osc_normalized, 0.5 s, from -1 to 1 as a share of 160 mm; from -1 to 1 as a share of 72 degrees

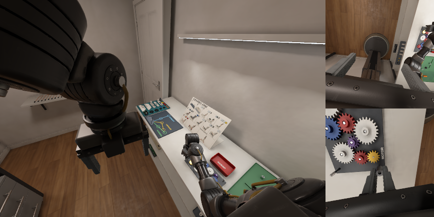R 479 -380 46, 0 0 -100, -26 97 0, 15. L 316 -1 537, 0 0 -100, 0 -100 0, 110. Base. Head -23 34. Camera 132 -34 800, 76 -32 -57, -39 -92 0

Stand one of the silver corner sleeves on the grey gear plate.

[-0.004, 0.002, -0.078, 0.000, 0.000, 0.000, 1.00, 0.000, 0.000, 0.000, 0.000, 0.000, 0.000, -1.00, 0.000, 0.000, 0.000, 0.000, 0.000]
